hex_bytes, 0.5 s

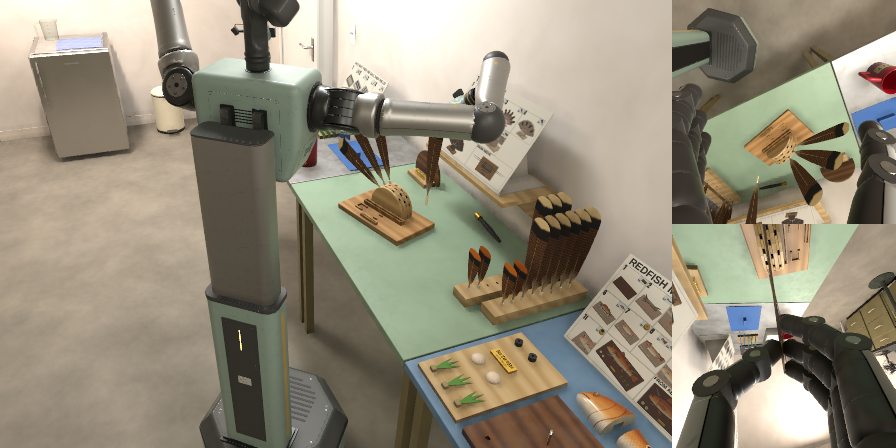R 354 684 1648, -46 76 46, -79 -12 -60, 0, tips 0 -10 144, 23 6 146, 0 6 146, -23 6 147. L -248 556 1852, 0 100 0, 17 0 99, 126, tips 0 76 145, 23 -74 147, 0 -74 147, -23 -74 147. Base. Camera 1120, 1 54 84, 100 -1 0

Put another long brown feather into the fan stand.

3FA7B9A6A73F823726FF1800800800800800800800800800800800800800800800800800800000800800800800800800800800800800800800800800800
